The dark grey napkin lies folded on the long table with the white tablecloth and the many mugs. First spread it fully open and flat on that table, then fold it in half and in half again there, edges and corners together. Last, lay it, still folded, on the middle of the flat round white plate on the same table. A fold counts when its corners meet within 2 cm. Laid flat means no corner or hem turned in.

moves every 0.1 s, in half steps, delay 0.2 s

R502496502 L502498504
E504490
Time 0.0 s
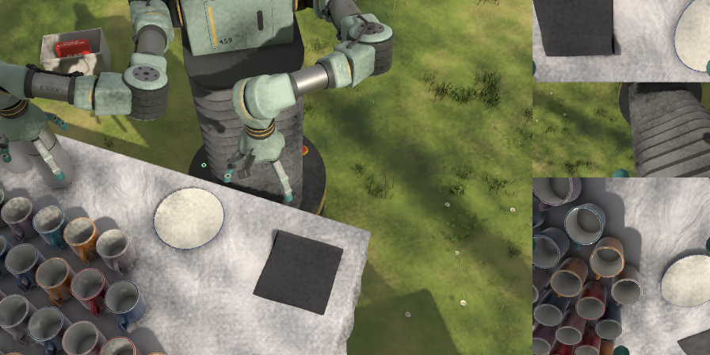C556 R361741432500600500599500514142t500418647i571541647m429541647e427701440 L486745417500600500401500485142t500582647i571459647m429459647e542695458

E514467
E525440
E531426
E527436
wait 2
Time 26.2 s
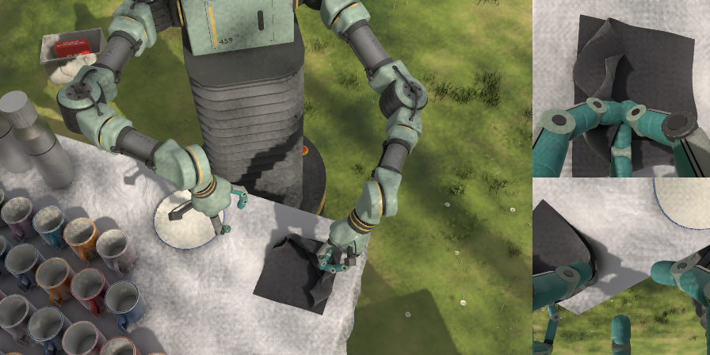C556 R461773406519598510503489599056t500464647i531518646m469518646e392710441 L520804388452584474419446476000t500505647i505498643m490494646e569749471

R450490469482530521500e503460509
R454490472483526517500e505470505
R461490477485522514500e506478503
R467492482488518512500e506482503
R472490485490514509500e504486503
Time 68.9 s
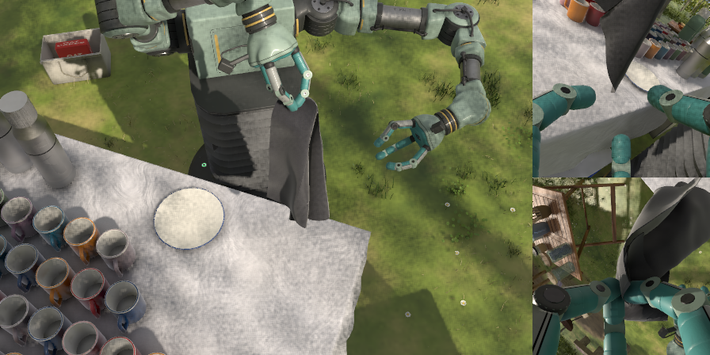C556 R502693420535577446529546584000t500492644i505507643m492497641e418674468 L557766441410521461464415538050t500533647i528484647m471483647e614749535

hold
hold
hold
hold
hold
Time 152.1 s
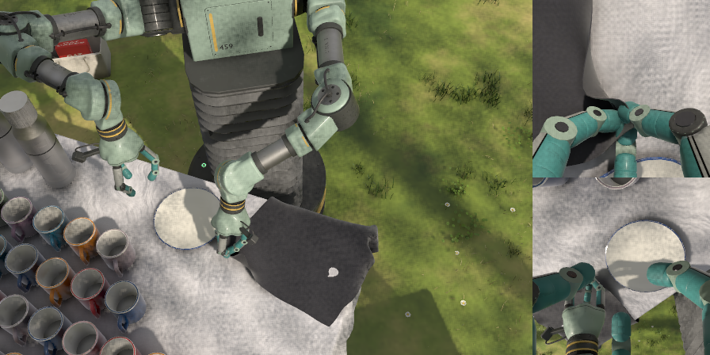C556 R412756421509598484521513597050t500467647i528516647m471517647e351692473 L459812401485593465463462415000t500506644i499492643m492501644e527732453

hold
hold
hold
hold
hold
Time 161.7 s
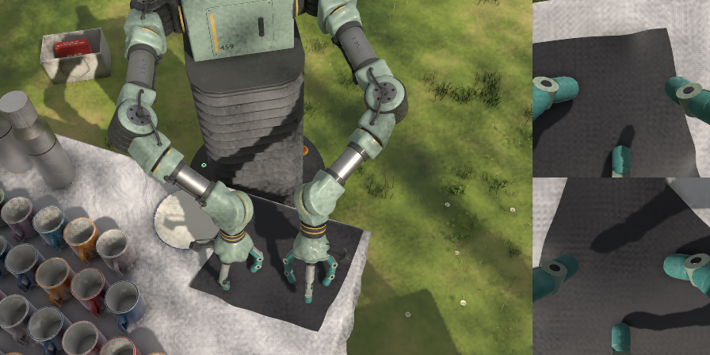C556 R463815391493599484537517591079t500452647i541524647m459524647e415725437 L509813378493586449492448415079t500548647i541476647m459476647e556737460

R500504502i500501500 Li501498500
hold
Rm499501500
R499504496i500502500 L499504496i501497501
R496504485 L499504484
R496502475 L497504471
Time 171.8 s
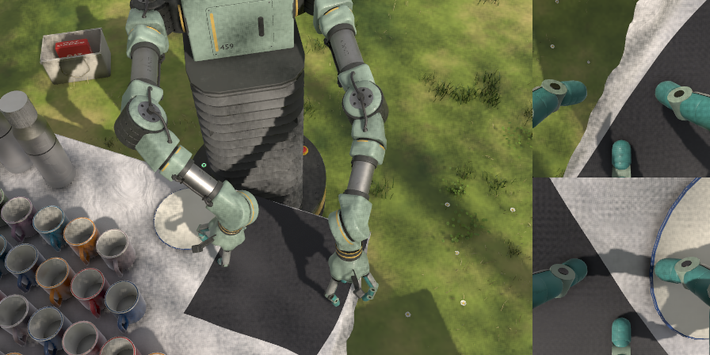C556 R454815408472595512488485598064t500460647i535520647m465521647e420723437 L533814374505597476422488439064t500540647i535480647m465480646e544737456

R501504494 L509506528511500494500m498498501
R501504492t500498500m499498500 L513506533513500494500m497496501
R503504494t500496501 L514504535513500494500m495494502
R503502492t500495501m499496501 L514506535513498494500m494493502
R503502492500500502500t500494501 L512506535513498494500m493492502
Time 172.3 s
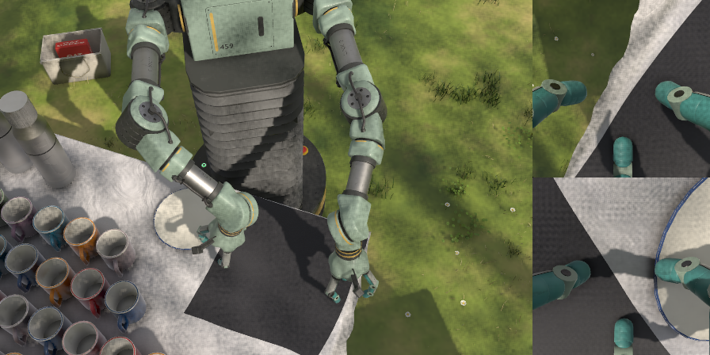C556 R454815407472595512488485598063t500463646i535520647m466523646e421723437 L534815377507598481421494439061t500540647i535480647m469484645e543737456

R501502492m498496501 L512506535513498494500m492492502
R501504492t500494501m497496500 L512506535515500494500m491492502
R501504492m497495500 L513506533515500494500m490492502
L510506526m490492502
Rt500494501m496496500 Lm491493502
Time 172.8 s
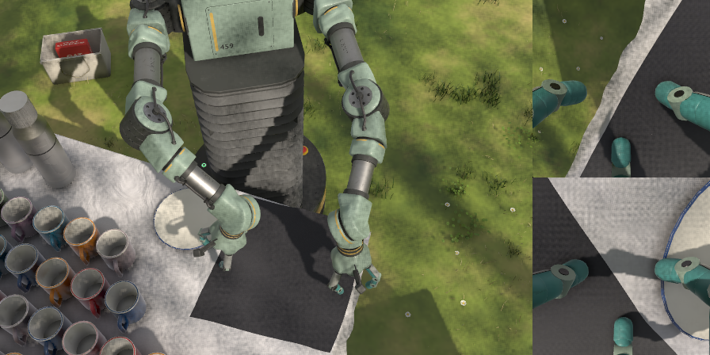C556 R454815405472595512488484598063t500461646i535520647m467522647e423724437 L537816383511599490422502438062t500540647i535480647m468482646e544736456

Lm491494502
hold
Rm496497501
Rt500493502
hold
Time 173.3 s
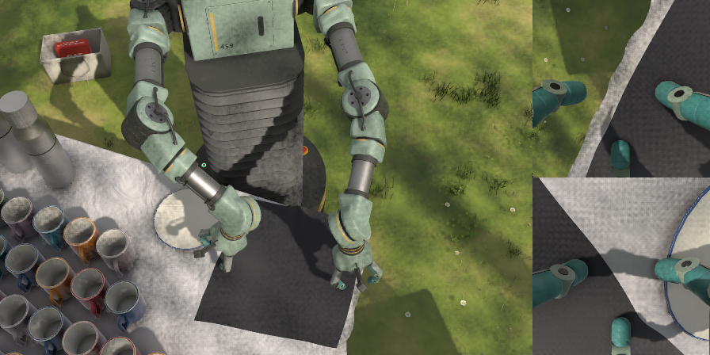C556 R455815405472595511488485598063t500461646i535520647m466520646e424725437 L538816386512599494422506438065t500540647i535480647m465479646e544736456

Rm495498501
hold
R498506500500500498500t500502500i495497499m504497500 Lt500495499i494503499m503502500
R498506500499500496500t500509498i487493497m512493497 L499506508t500486497i483510495m516510495
R500506500497500491500t500519495i477487492m523487492 L497506508t500476492i471517488m529517488
R501506504496500489500t500528489i469482484m532481483 Lt500472489i468519483m535521482
R501502504496500489500t500525490i474485485m527485485 L497500508t500479492i477513488m524515487
R499498504496500489500t500488505i515509507m485509507 Lt500516507i519489510m481490510
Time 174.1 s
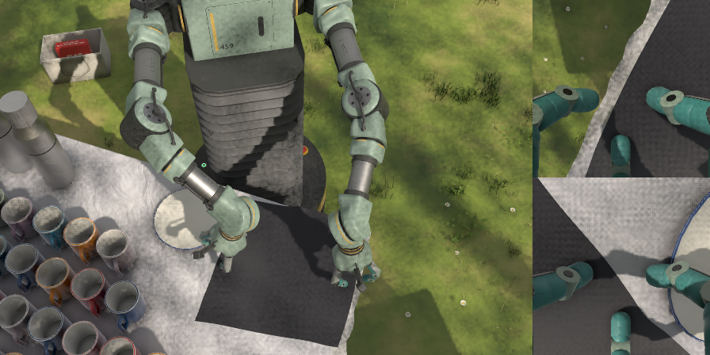C556 R455816404474596510487486598041t500469645i523513644m476513644e422725437 L538817386512599495422506438034t500527644i520488642m478487643e544736456

R500496502496500489500t500482509i520513512m480513512 L495494507t500519509i520486512m481487512
R500498502496500487500m481513510 L495496507t500517507m481488510
R502500500494500487500t500495502i506504503m494504503 Lt500506503i506496503m494496503
R500502500496500489500t500485503i497498500m502499500 L493502507t500536503i489506496m508505497
R502504500495500491500t500474502i482490492m516490493 Lt500524504i475514488m522513489
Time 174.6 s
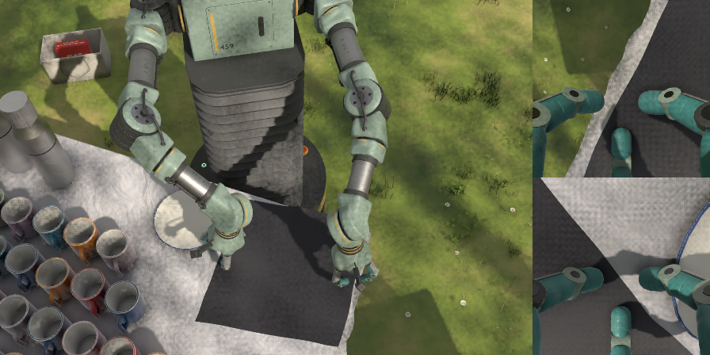C556 R455816404481598508486490599038t500473646i524514646m477513645e417724437 L537817387512599494422506438036t500526645i524487646m479488645e545736456

Rt500507494i455474476m543474477 L493504507t500493495i453527474m545526475
R502506498t500520490i454473471m545473472 L493510505t500475490i458524475m542524475
R502506498i468481479m532482479 L493508507502500498500t500496499i507494508m493493508
R504498501t500507498i473493486m527493486 L495500507t500501504i513483506m487482506
Rt500491507i508511507m494513507 Lt500500505i509484504m491484504
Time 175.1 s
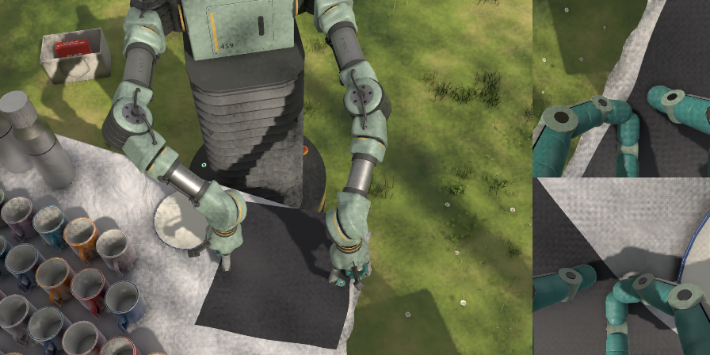C556 R456817404487599505486493599010t500475642i504495640m495494640e413725437 L536817387512599494422506438012t500526643i504507641m495507641e545736456

R506496503t500497506i511518505m490518505 L494500509t500499501i487504495m512503496
Rt500503504m490517503 L494504509t500489495i472516484m528515484
R504502501t500508502i505508501m494508501 L495504507t500481489i464521472m536520472
R504504503t500501499i490495496m509496497 L495502505t500481490i468516473m532516473
R505504505t500509494i475486486m524487487 L495498505t500505505i498494504m502494504
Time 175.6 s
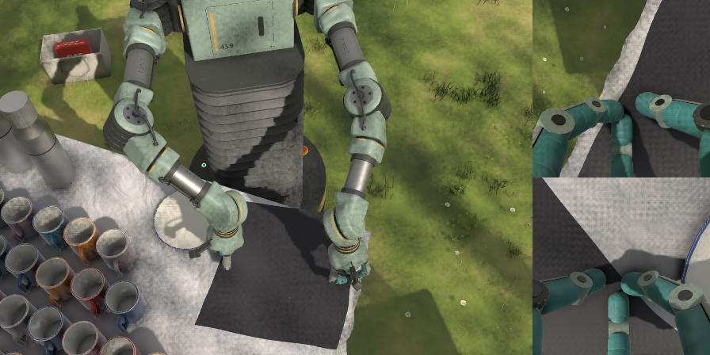C556 R457816403487599505486494599016t500477646i512506646m489505646e413725437 L536817387513599494422506438005t500521644i505500644m494500644e545735456

Rt500518488i466481475m534481475
R504500501t500520488i469484474m530483474 L495500507t500504504i496495502m503495503
Rt500515491 Lt500500502i493497500m505497501
R504498499t500493505i501506504m499506504 L496506510t500498501
Rt500494505i499505504m501505504 L496506510t500497501
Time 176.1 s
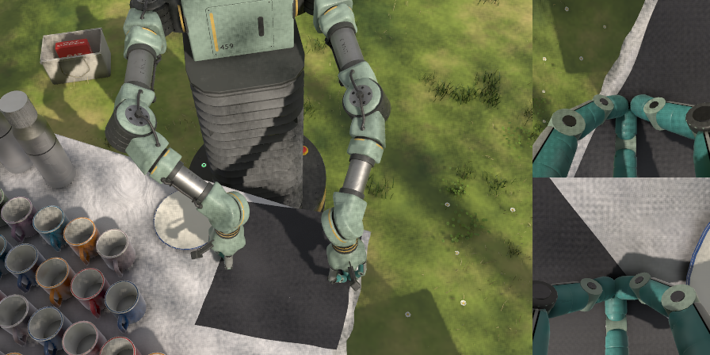C556 R458817403487599505486493599000t500487641i505497643m495497643e414725437 L535817387513599494422506438004t500518645i507502647m495502646e545735456

Rt500496504i497504503m502504503 Lt500496501
Rt500501502i494501500m503502501 Lt500496500
R501504504t500503501i493500499m505501500 Lt500495500i492499498
Rt500504501 Lt500494500
Rt500505500m505500500
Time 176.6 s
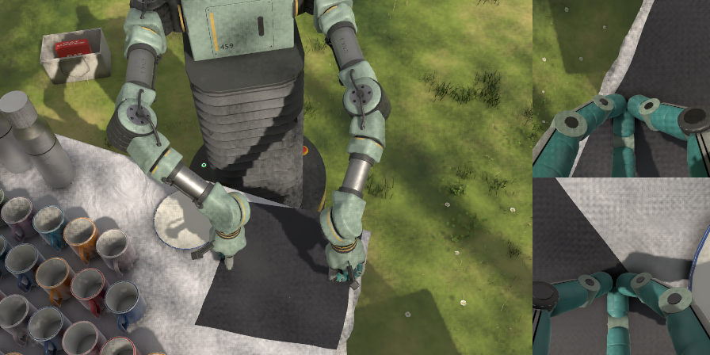C556 R458816403487599505486494599003t500484646i507500648m495500646e415725437 L534816387513599494422506438001t500514647i508501649m496500648e545735456

Rt500505500 Lt500493499
Rt500506499 Lt500491496i483506491m513506493
Rt500506499 Lt500481488i470513478m526513480
Rt500507499 Lt500472481i461519464m535519466
Rt500507499 L499508508t500472480i460518462m536520464
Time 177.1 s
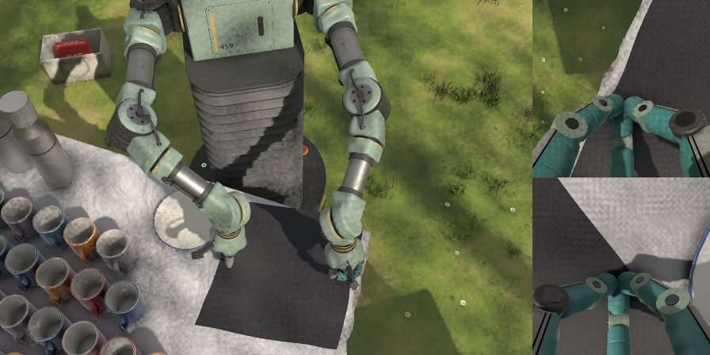C556 R458816402487599505486494599000t500487648i508500649m496500648e415725437 L534816387513599494422506438000t500510648i507500649m496499648e545735456

Rt500508499 Lt500473481
Rt500509498
Rt500509498 L499508508
R499508508t500511495i485494492m511494493
R499504508t500521487i472486480m524486481 L499502508
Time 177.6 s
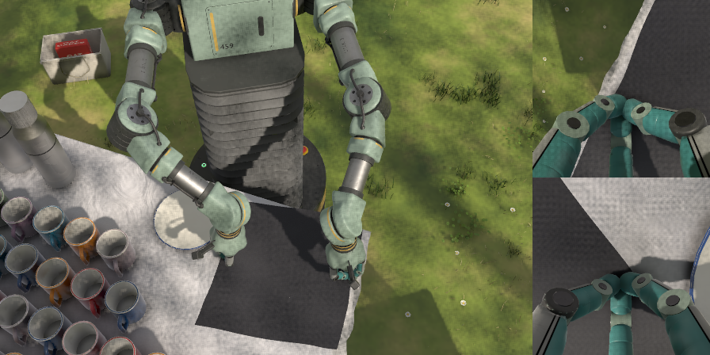C556 R458816402487599504486494599000t500491649i508502650m496502649e415725437 L534816387513599494422506438000t500508646i507502649m498499648e545735456

R499496508t500530479i461480466m534480467 L497496508
R499482506t500532477i460479461m536478463 L497482508
R499466504 L497468508
R502446502t500530478 L497446508
R504436503 L497434508
R502448502 L497446506
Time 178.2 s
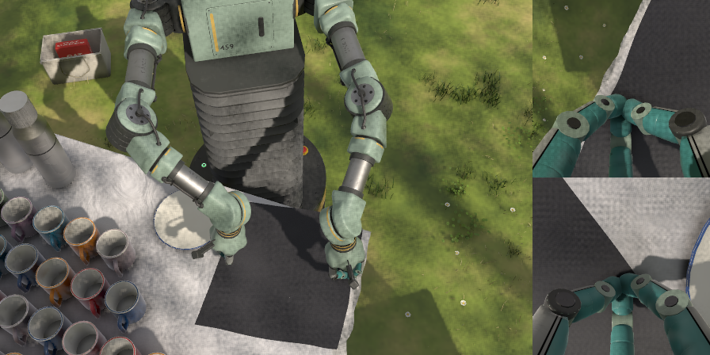C556 R458814403487599505486493599000t500494648i507501649m497503648e415723437 L534815388513599495422507438000t500508646i507502649m498498648e546733456

Rt500502499i497501497m499499498 Li462517463m532519465
R500488502 L499488504t500479486i470513472m525515474
Lt500486491i477509481m518512483
Rt500516491i479489486m518488487 L499496504t500493495i485505489m510507491
Rt500517490i477488485m520487486 Lt500500499i494501496m501503497
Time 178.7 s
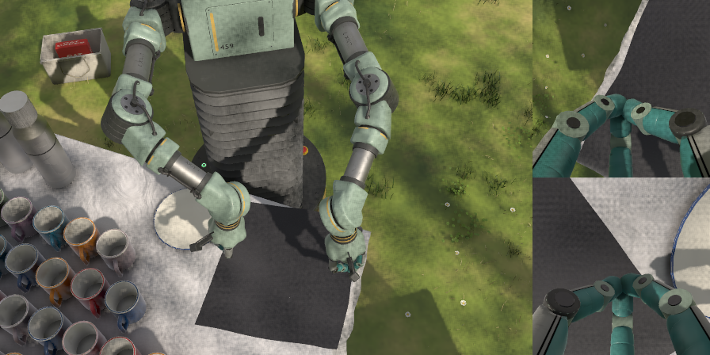C556 R459806403487599505486493599000t500493648i508503649m495505648e414718437 L533806388513599495422507438000t500508646i507501648m498498647e548727456

Rt500512494i484491491m513491492 Lt500500499i495501496m500503497
Rt500504498i493496496m505496497 Li495501497m501503498
Rt500503498i494497496m504496497 Lt500499499
Ri495497497m503497498
Ri493496496m504496497 Lt500501501i499499500m498500501
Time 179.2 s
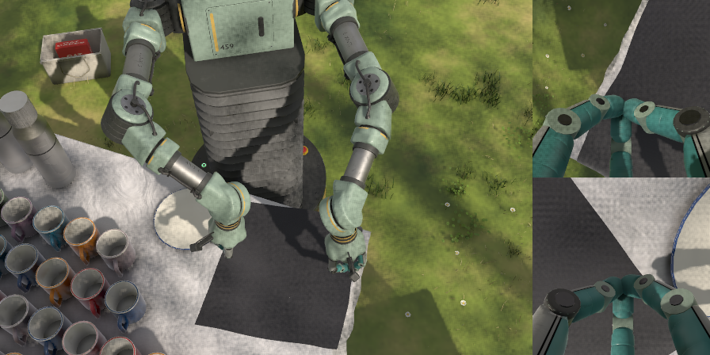C556 R459806403487599505486493599000t500493648i507503648m495505648e414718437 L533806388513599495422507438000t500510645i508500647m495497646e548727456

R499498504m505496497 Lt500507501i508494500m489495501
R506498513496492499500t500496499i501501498m497501499 L498498512496508501500t500515501i515490500m482491501
R510500522492484501500t500482500i516509500m482510501 L495500519493516505500t500521500i521487499m478488500
R515500529489478502500t500473500i525515499m474514500 L493500527491522507500t500523500i522486500m478487500
R519500532487478502500t500476500i524514500m475514500 L493498529491522507500t500515500i515490500
R519500532487478502500t500484499i515509499 L491498531489524506500i508494500m492495500
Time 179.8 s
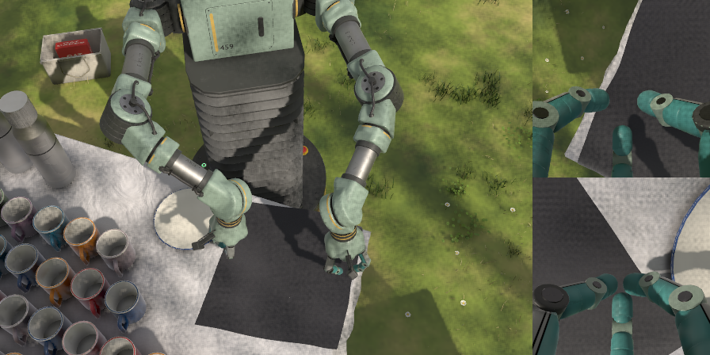C556 R460806404487599502481495598017t500483647i514507647m487509648e414717437 L533807390511599492419505442037t500528646i523489647m477488647e550726457

R519500532487476502500m493504499 L491500529489524506500i502497500
R517500531489476502500 L491502529489524506500i500499500
R519500532489476502500i500501500m500499500 L491502529490524509500
R519500532489476502500m500499500 L491500529490524509500t500499500m501500500
R519500532487476502500 L491500529490524509500i499500500
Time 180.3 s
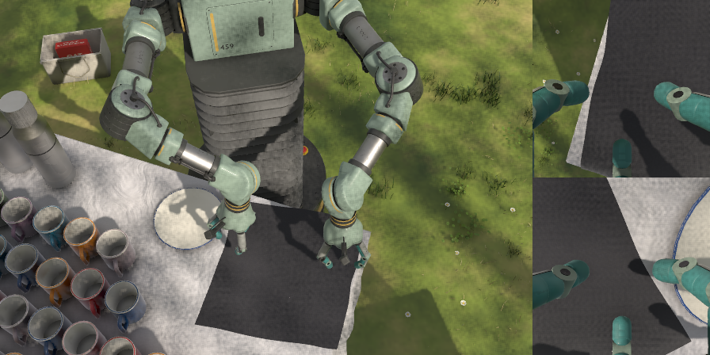C556 R464807410486599492465503594061t500462646i534518647m467520647e414714438 L531807395505598483410497456061t500539646i534481647m466481647e562724461

R519500532487476502500 L493500529491524507500
R517502531487476502500 L491500527491524507500
R517502531487476502500 L491500527491524507500
R517502531487476502500 L491502527489524506500e531504520
R517500531487476502500 L491502529489524506500
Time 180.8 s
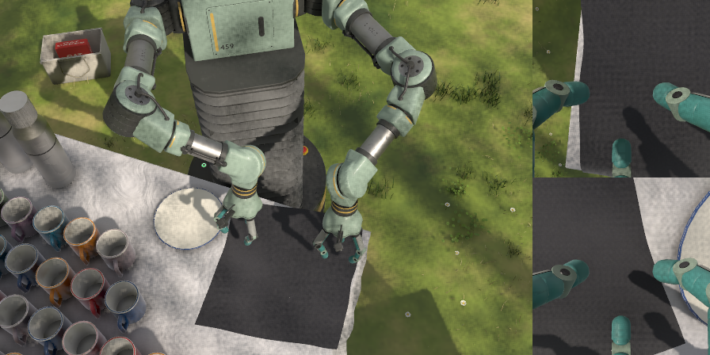C556 R468807416487597481450510586060t500462646i533519647m467519647e417712438 L529808400497597477405490472060t500538646i533481647m467481647e571724466

R517502529489478502500 L491502527491522507500
R510508522491484503500 L495508519493516505500
R506516511 L496514511
R501520504 L499520506
R500522502 L498522502
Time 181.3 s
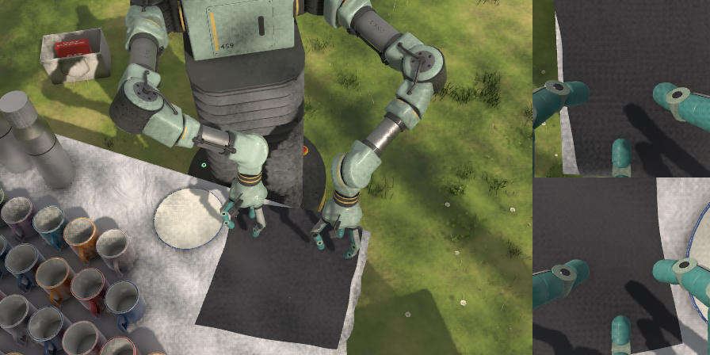C556 R471808421488595472438515577060t500462646i533519647m467519647e421710438 L528809404489595471402485487060t500538646i533481647m467481647e577725470

R498522502 L498522502
R497522504 L498522502
R498516502
L500506502
R498502502
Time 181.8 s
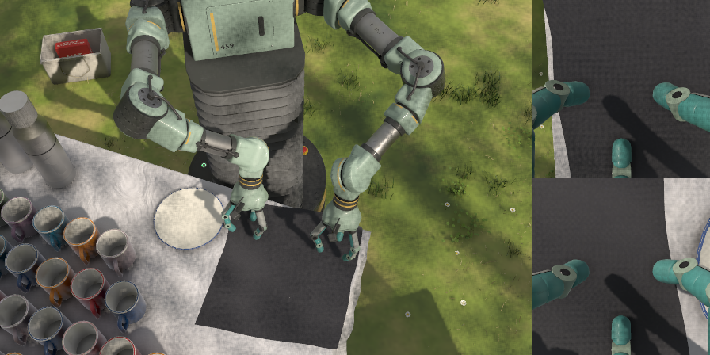C556 R471813421488595471437515576060t500462646i533519647m467519647e422714438 L528814404488595471402484488060t500538646i533481647m467481646e577728470

Lm500499501
hold
Lm499498501
R501500504m499501500 L500502498
R510500512 L505502495
R519500518m498501500 L510502491
R527500523m497501501 L514502490
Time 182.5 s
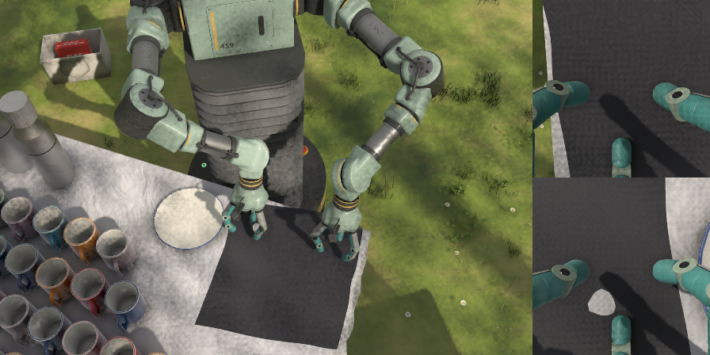C556 R471814421489595471437515576060t500462646i533519647m468519646e422715438 L528814405488595472402484488059t500538646i533481647m468482646e577729470

R528498525 L516502489m500496502
R530498525 L516502489
R528498525m495501501 L516502489
R528498525 L518502489m500494501
R523492520t500493500i506504500m487506501 L515494493t500507501i506496500m492489501
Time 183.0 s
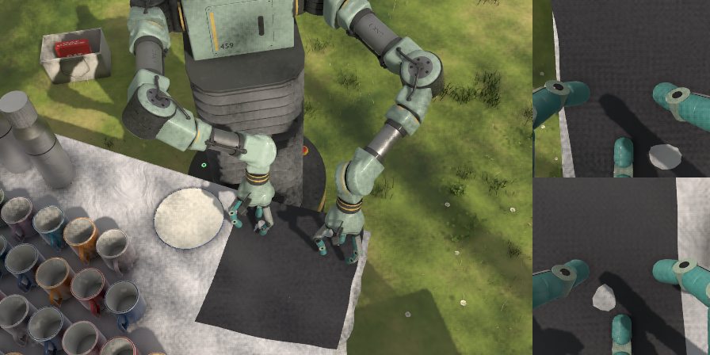C556 R476814425488595471437515576059t500462646i533519647m469518646e427715438 L530814403488595472402484488059t500538646i533481647m467484646e577729470

R516478515m486507501 L511482496m491488501
R507464507m485507501 L506466499t500506500m489487500
R499454504m489505500 L502456502m491491500
R497460516496500501500m501500500 L507458515494500501500m498500499
R499476540487500504500m506498499 L523476543487500504500m502505500
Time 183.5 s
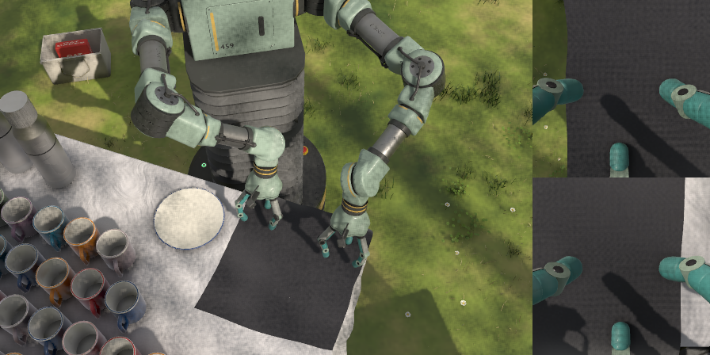C556 R481812428488595471437515576076t500455646i538522647m457524647e431714439 L533812401488595472402484488074t500544647i538478647m460474647e577728470

R503494565478500508500 L541492566478500508500m503506500
R507502580472500511500 L553502580474500512500m503504500
R508504585472500511500e602498530 L557506585471500513500
R506506584472500511500e611502537 L555506584471500513500
R504508584472500511500e614510544 L552506586472500511500
